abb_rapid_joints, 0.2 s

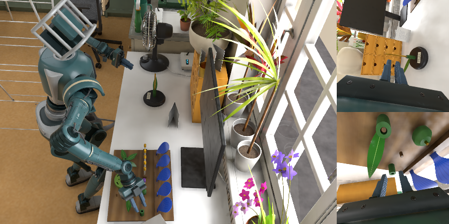R joints 58 125 -108 116 -147 40 -72, 133 -669 793, 14 -56 -82, 97 24 0, 32. L joints 43 75 -66 136 -142 8 -61, 401 110 945, 54 -80 -24, -14 20 -97, 11. Torso joints 332. Base. Camera -127 -1315 2111, 35 61 -71, 89 -44 6
T_ROB_R: MoveAbsJ [57.9,124.5,-108.1,115.8,-146.8,39.6,-72.0], vmax, fine, tool0;
T_ROB_R: g_MoveTo 32.3;
T_ROB_L: MoveAbsJ [42.9,74.9,-66.1,135.7,-142.3,8.0,-60.6], vmax, fine, tool0;
T_ROB_L: g_MoveTo 11.1;
Set_torso [332.1];
Set_base [0.0,0.0,0.0];

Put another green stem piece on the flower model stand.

T_ROB_R: MoveAbsJ [59.3,122.7,-110.3,113.4,-148.1,38.8,-71.1], vmax, fine, tool0;
T_ROB_L: MoveAbsJ [42.7,74.9,-66.0,135.6,-142.5,7.9,-60.6], vmax, fine, tool0;
Set_base [0.1,0.0,0.0];
